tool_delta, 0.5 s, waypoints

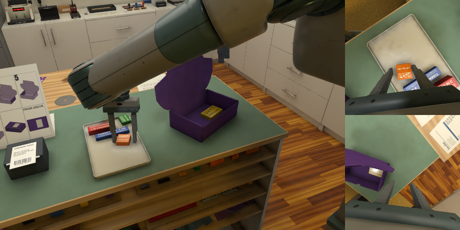R 221 462 1165, 8 99 -7, 52 2 86, 56. L -206 642 816, -1 98 -21, -100 0 5, 68. Base. Camera 662, -2 55 84, 100 3 0

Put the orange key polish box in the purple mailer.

R500500500 L500500499500500500474
